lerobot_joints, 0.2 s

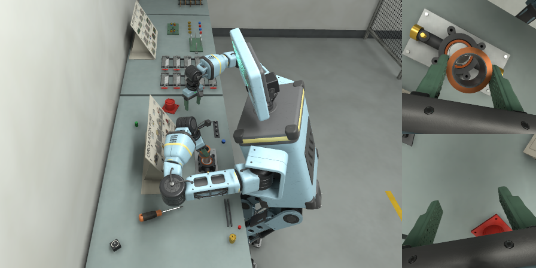R joints 123 51 -99 104 -85 87 -97, 497 -267 122, 0 0 -100, 51 86 0, 76. L joints 107 33 -78 120 111 -86 122, 329 58 146, -36 -25 -90, -58 81 0, 53. Torso joints 428. Base. Camera 88 1047 1260, 18 -69 -70, -95 -30 4
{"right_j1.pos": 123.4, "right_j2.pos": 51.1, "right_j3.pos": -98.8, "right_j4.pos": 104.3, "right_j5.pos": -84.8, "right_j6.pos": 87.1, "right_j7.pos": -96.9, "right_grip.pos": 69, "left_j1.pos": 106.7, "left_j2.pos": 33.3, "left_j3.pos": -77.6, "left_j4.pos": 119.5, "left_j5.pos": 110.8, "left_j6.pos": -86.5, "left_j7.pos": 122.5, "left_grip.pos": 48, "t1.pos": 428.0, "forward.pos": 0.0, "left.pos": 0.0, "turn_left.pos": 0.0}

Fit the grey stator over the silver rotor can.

{"right_j1.pos": 123.2, "right_j2.pos": 51.0, "right_j3.pos": -98.9, "right_j4.pos": 104.3, "right_j5.pos": -84.9, "right_j6.pos": 86.9, "right_j7.pos": -96.9, "right_grip.pos": 69, "left_j1.pos": 105.6, "left_j2.pos": 28.4, "left_j3.pos": -78.8, "left_j4.pos": 117.7, "left_j5.pos": 109.0, "left_j6.pos": -86.6, "left_j7.pos": 120.1, "left_grip.pos": 40, "t1.pos": 429.3, "forward.pos": -0.1, "left.pos": 0.0, "turn_left.pos": 0.0}
